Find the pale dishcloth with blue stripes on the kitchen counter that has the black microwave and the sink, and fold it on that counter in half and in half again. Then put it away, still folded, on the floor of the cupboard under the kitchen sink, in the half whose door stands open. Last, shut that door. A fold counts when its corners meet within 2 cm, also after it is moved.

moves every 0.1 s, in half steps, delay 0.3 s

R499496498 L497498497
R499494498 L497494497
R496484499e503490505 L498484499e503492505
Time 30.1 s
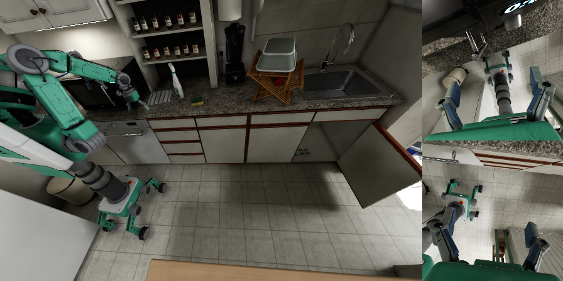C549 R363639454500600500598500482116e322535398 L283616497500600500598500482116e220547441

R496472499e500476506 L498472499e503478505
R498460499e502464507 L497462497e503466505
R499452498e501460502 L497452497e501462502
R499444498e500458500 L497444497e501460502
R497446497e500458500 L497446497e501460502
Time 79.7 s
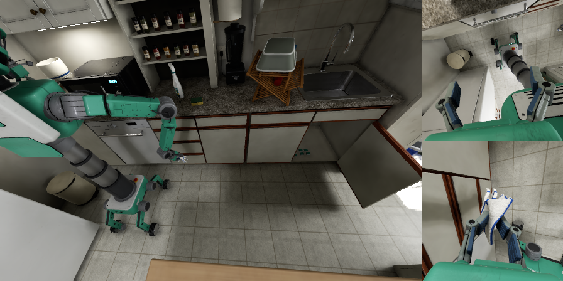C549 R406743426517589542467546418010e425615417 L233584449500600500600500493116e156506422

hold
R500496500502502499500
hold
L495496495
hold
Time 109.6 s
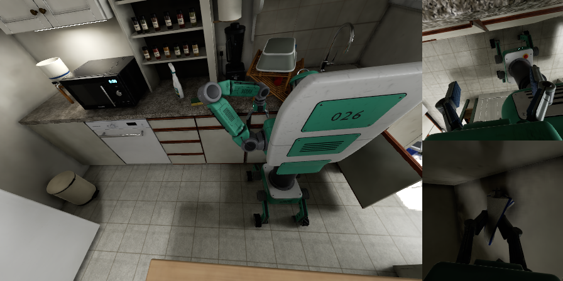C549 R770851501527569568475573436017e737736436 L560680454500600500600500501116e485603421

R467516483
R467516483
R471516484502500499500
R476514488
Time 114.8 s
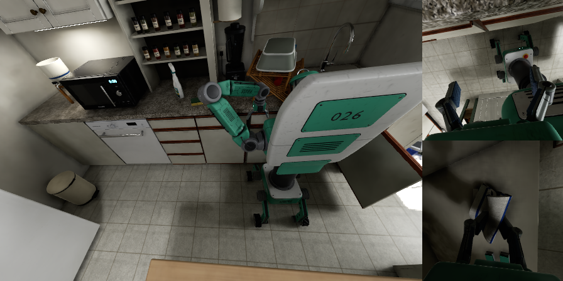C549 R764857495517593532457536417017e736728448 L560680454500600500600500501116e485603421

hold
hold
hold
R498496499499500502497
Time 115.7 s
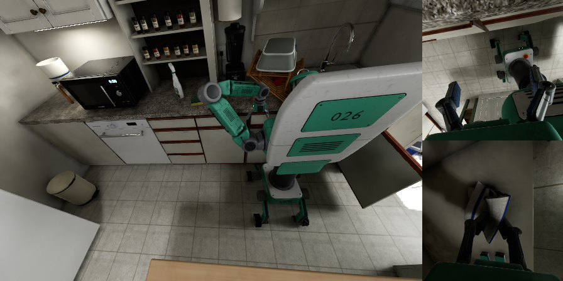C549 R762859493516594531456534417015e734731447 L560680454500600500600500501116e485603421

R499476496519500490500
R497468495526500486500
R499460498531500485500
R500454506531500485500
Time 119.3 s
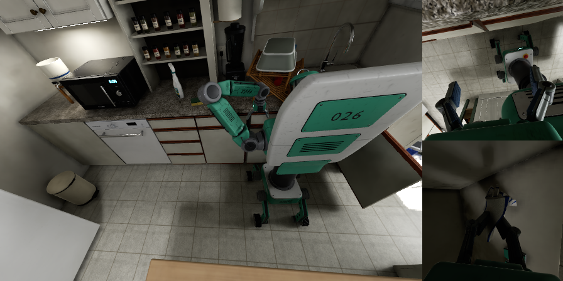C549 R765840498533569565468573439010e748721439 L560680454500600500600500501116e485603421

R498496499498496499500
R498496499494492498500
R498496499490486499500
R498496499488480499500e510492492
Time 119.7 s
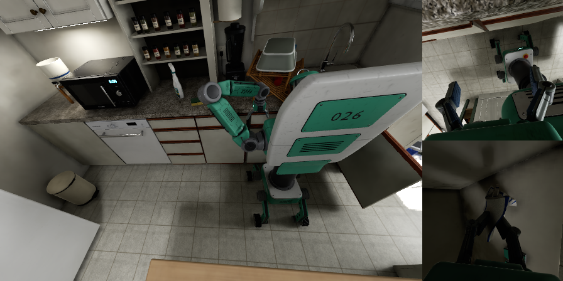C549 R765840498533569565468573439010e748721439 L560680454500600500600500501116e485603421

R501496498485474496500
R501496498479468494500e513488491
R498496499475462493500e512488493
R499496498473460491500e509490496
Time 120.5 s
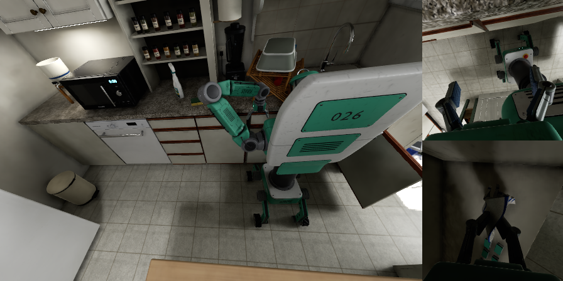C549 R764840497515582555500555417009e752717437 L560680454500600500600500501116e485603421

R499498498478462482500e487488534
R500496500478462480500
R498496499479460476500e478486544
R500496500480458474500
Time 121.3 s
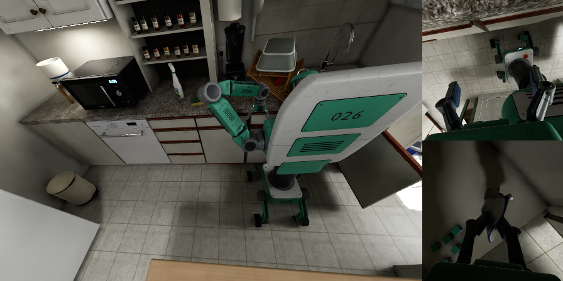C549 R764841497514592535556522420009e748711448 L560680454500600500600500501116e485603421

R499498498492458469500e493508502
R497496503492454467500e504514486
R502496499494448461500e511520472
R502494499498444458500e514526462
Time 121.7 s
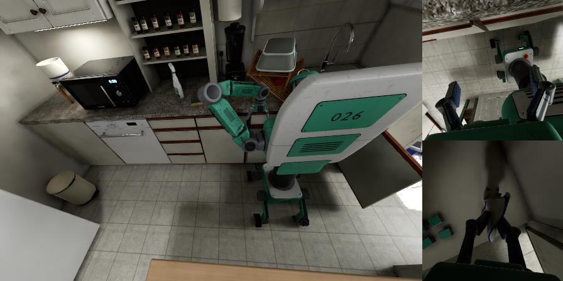C549 R765841496524591533580500440009e744710454 L560680454500600500600500501116e485603421

R500494500504446460500e513528460
R499494502507452467500e510528463
R499494502507458473500
R502494501506464477500e504520476
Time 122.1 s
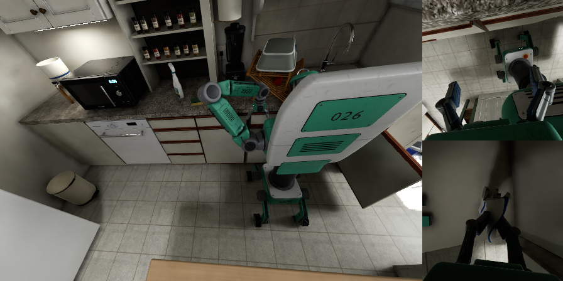C549 R765840497535584541593475473009e746713449 L560680454500600500600500501116e485603421

R500496500507470481500
R500496500506476485500e504518478
R498494501505480487500
R500494500505484489500
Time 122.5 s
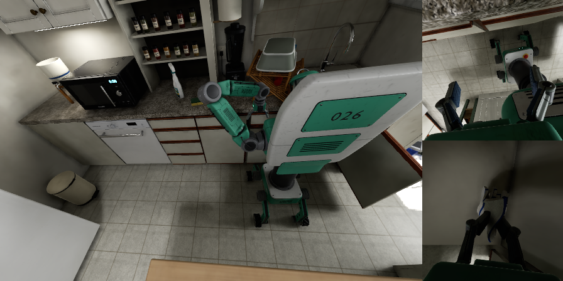C549 R765840497536575555591458498009e748718443 L560680454500600500600500501116e485603421

R500496500504486493500
R500496500503490495500
hold
hold
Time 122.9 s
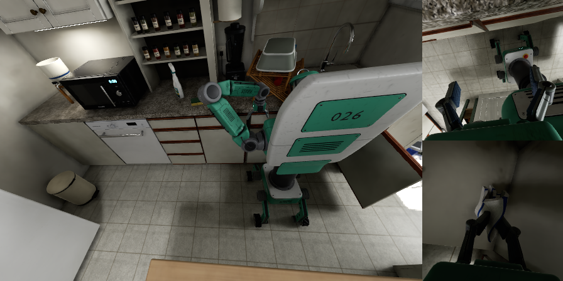C549 R765840498534570562586450508009e748720440 L560680454500600500600500501116e485603421

hold
hold
R499496504498492493500
R502498509497486489500e494508500
R504498516494480484500
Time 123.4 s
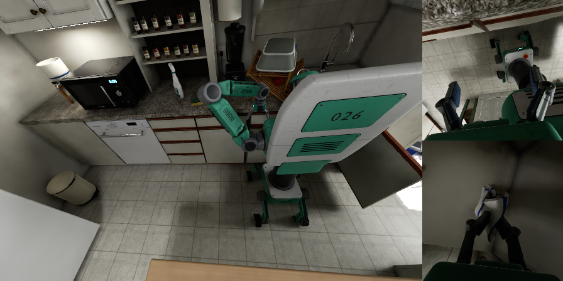C549 R765840498533569564586449510009e748721439 L560680454500600500600500501116e485603421

R504500518493478480500
R503498521491476477500
R505500520491474477500
R505500520491474479500
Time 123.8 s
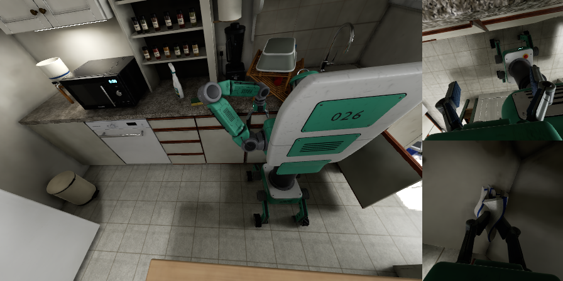C549 R766841500532568566579443520009e747722440 L560680454500600500600500501116e485603421

R505498522491474479500
R505498522491474477500
R505500520491476477500
R503500519493476480500
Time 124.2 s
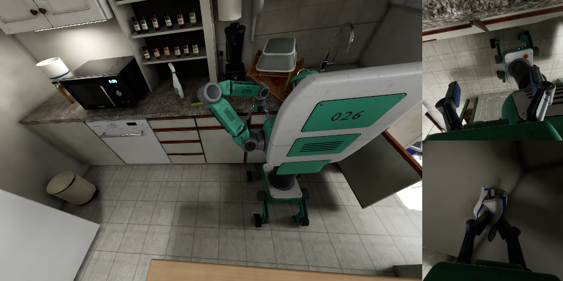C549 R767842504531567567565433537009e744724443 L560680454500600500600500501116e485603421

R503500519493474480500
R506500518491474477500
R504500518491476477500
R502498515492480481500
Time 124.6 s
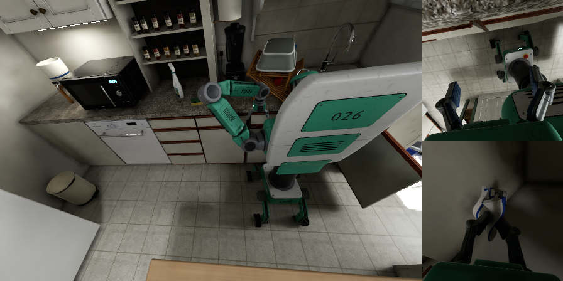C549 R768842509528567569546428551009e740726446 L560680454500600500600500501116e485603421

R501496513495484486500
R502496507
hold
hold
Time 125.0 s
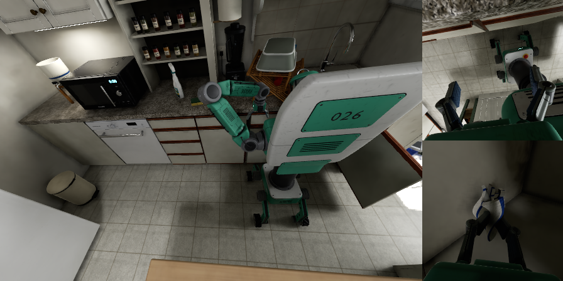C549 R768843513527567569528426561009e736728448 L560680454500600500600500501116e485603421

R500494500501498498500
hold
hold
R499496498
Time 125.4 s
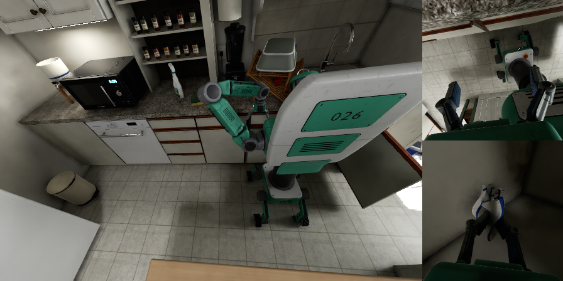C549 R769843513526567570524426562009e735729448 L560680454500600500600500501116e485603421

hold
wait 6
R501502502498500499500
R503508503496500501500
R499516498
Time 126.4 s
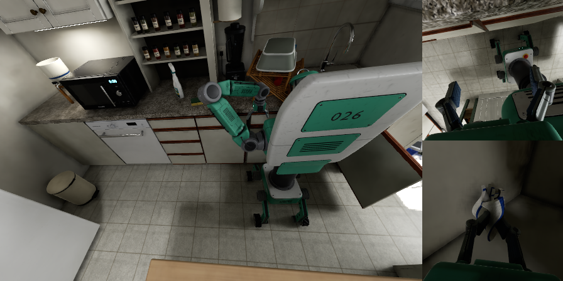C549 R769843513526567570523425562009e735729448 L560680454500600500600500501116e485603421

R495522488498500499500
R487522478
R487514472
R483510469e507502487
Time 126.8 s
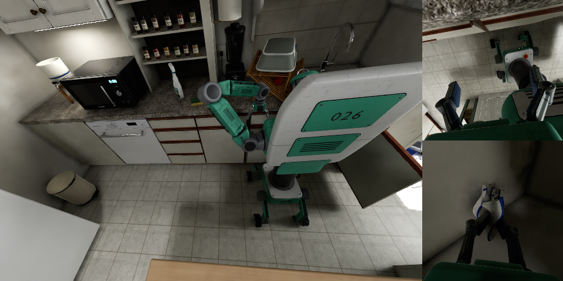C549 R769846513526568568524427564009e733732447 L560680454500600500600500501116e485603421

R483508469
R483510469
R483510469
R483512469502498499500
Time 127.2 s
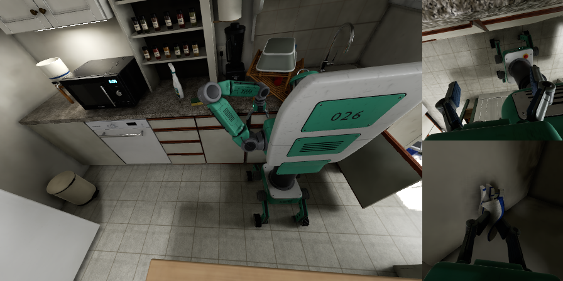C549 R766851508526568568524427564009e731735445 L560680454500600500600500501116e485603421

R485512471
R485514471502500499500
R484514473503500497500
R486512476505500497500
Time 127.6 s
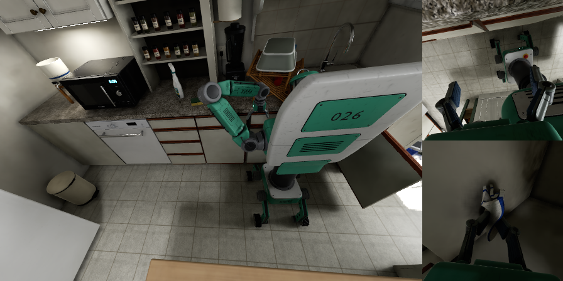C549 R762854501526568569524426563009e732736443 L560680454500600500600500501116e485603421

R488512476
R490508481502500499500
R493506486503498497500
hold
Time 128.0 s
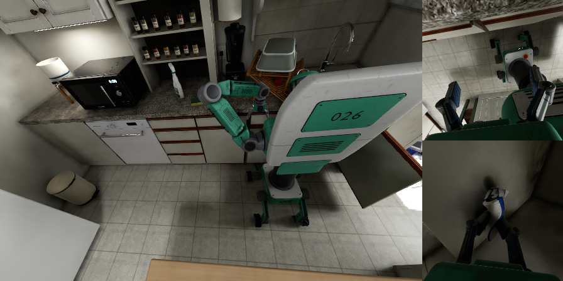C549 R760857496527566570524425562009e730740440 L560680454500600500600500501116e485603421

R497498497
R500496500500500500500
R500496500
hold
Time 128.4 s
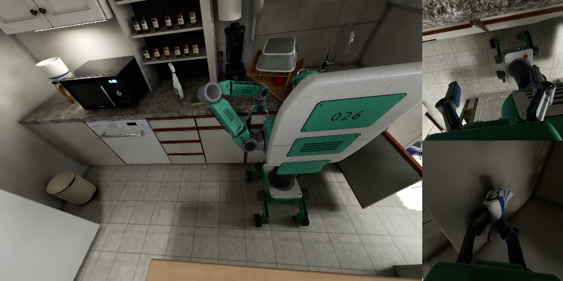C549 R758859493527564572522423560009e728743438 L560680454500600500600500501116e485603421

L501500498
L518506496e515498522
L539516494e529498547
L564526492e548500577
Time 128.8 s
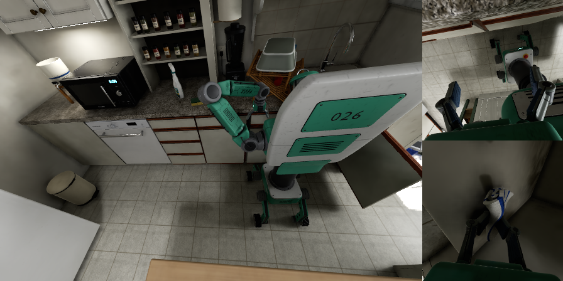C549 R758859493527564572523424560009e728743438 L560680454500600500600500501116e485603421

L579534490e565502591
L587538490e585494580
L589538490e599486557
L590536488e607484542
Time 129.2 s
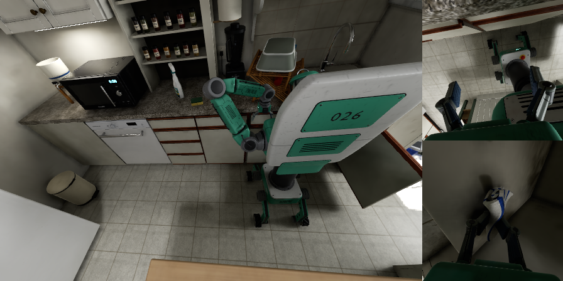C549 R758859493527565572523424560009e728742438 L570684453499600500600501501116e491602430

L587538490e609488535
L587538490e608494530
L587538490e607500526
L587536490e606506521
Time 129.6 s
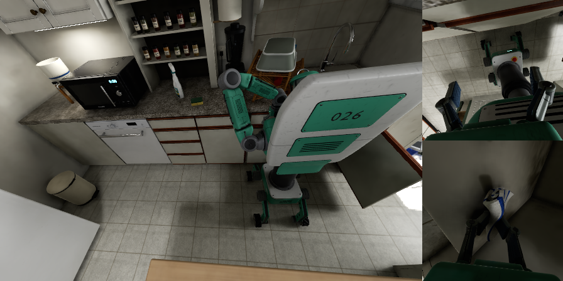C549 R758859493527565572523424560009e728742438 L589693451499600500600501501116e512600443

L587536492e605512517
L587538492e604518515
L585536491e598522511
L570530491
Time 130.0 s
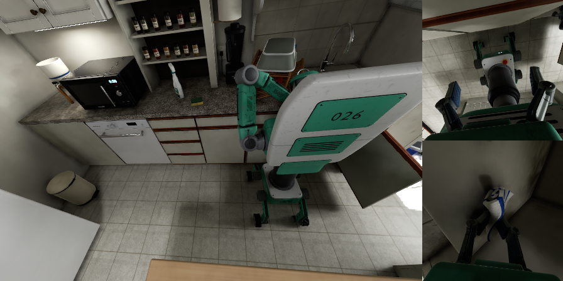C549 R758859493527565572523424560009e728742438 L608701449499600500600501501116e535599449

L553520493
L528510497
hold
hold
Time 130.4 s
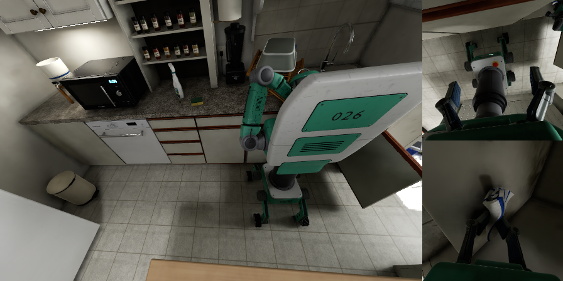C549 R758859493527565572523424560009e728742438 L625709447499600500600501501116e556603451

hold
hold
hold
L498496499
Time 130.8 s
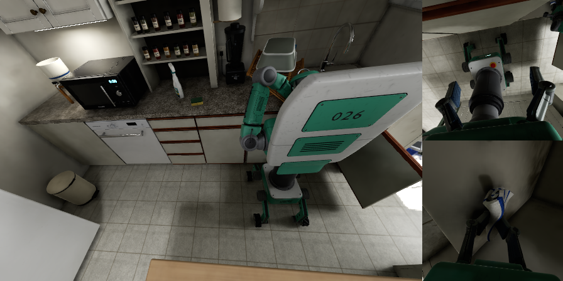C549 R758859493527564572523424560009e728742438 L627710447500600500600500501116e559604451

L500496500
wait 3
R499482502498500499500
R501468504
R504454507496500501500e549448519
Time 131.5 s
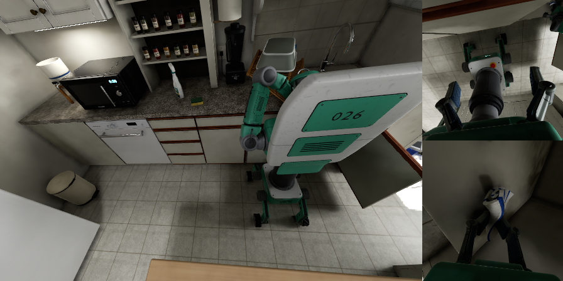C549 R758859493527564572523424560009e728742438 L627710448500600500600500501116e559604451

R504446509494498500500e554440516
R505440512493498502500
R505440512493500502500
R506442510493500502500
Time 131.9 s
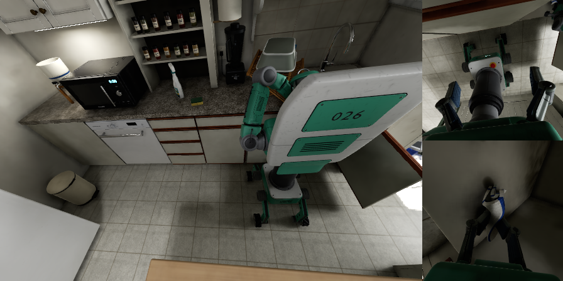C549 R759854494527566570524425562009e734735441 L627710448500600500600500501116e559604451

R504444509494498500500
R502452507496498501500
R500464506496500501500
R501478504
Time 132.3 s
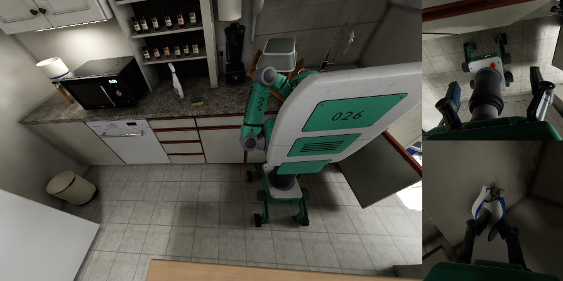C549 R760843496526570567525428565009e745721444 L627710448500600500600500501116e559604451

hold
hold
hold
hold
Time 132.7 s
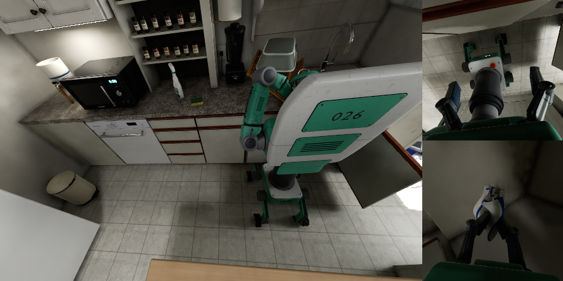C549 R760836498525572565525430567009e749713445 L627710448500600500600500501116e559604451

hold
hold
hold
hold
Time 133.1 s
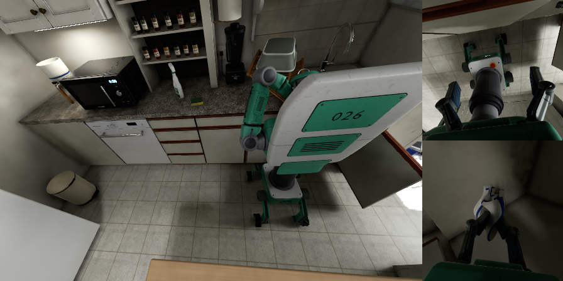C549 R760836498525572565525430567009e749713445 L627710448500600500600500501116e559604451

hold
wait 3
R492490481498498501500 L477488500
R487482463495498503500 L454478502
R479474445493500504500e529474477 L431468505e429484502
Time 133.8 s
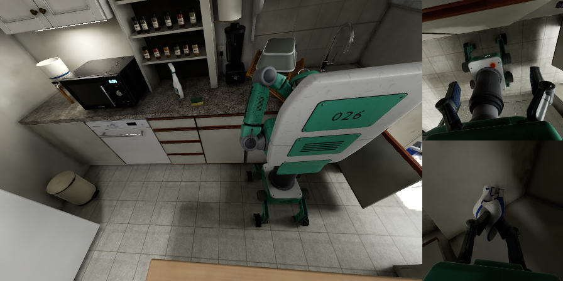C549 R760836498525572565525430567009e749713445 L627710448500600500600500501116e559604451

R472472435491500504500 L417462507e411484502
R470472426489498503500 L409458507e402486495
R469470428488498505500 L407458507
R469468430490500506500 L409460507
